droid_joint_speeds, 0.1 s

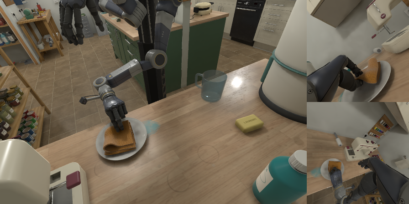R joints -65 82 40 78 -66 -98 0, 517 62 366, 0 0 -100, 100 0 0, 96, tips 15 -12 123, 21 106 124, 4 106 125, -13 107 122, -28 104 102. L joints -22 35 -25 46 -69 -86 101, 619 128 45, 47 53 -71, -47 -53 -71, 9, tips 12 -27 125, 23 -50 126, 6 -52 126, -10 -43 56, -22 -42 51. Torso joints 700. Camera 917 421 487, -70 -31 -65, -33 94 -10

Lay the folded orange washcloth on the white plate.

[0.00, 0.00, 0.00, 0.00, 0.00, 0.00, 0.00, 0.00, 0.000, 0.000, 0.000, 0.000, 0.000, 0.000, 0.000, 0.000, 0.000, 0.000, 0.000, 0.000, 0.000, 0.000, 0.000, 0.01, -0.01, 0.03, 0.03, 0.06, 0.03, -0.05, 1.00, -0.003, 0.059, 0.015, 0.019, -0.059, 0.021, 0.007, -0.063, 0.021, -0.002, 0.004, 0.010, 0.000, 0.000, 0.000, 0.000]
